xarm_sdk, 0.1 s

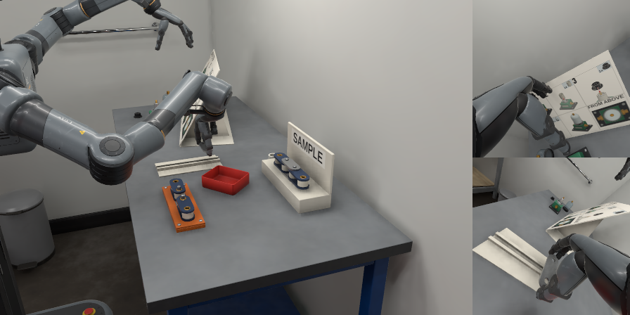R 588 -92 72, 1 2 -100, 4 100 3, 73, tips 17 3 124, 28 92 125, 6 93 124, -13 41 58. L 592 283 321, 1 0 -100, -100 0 -1, 96, tips 17 13 122, 29 -106 123, 6 -107 125, -18 -107 121. Base. Camera 273 -1265 560, 31 86 -40, 94 -34 -2
right.set_servo_cartesian([587.9, -91.6, 71.9, 178.5, 0.6, 177.7])
right.set_gripper_position(644)
right.move_thumb(16.6, 3.1, 123.7)
right.move_index(27.7, 92.2, 124.9)
right.move_middle(5.6, 92.6, 124.4)
right.move_ring(-13.4, 41.3, 58.0)
left.set_servo_cartesian([592.3, 282.8, 320.8, -179.5, -0.1, -90.0])
left.set_gripper_position(850)
left.move_thumb(16.9, 12.6, 122.0)
left.move_index(29.1, -106.0, 123.5)
left.move_middle(5.6, -106.9, 124.6)
left.move_ring(-18.0, -107.0, 121.0)
base.move(0.0, 0.0, 0.0)

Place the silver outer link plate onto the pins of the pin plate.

right.set_servo_cartesian([561.8, -135.4, 78.8, 178.5, 0.4, 177.7])
right.set_gripper_position(514)
right.move_thumb(17.0, 14.9, 124.4)
right.move_index(27.8, 86.6, 125.5)
right.move_middle(5.6, 86.0, 123.7)
right.move_ring(-13.4, 42.1, 56.3)
left.set_servo_cartesian([591.6, 281.6, 321.5, -179.4, 0.0, -90.0])
base.move(0.1, 0.0, 0.0)
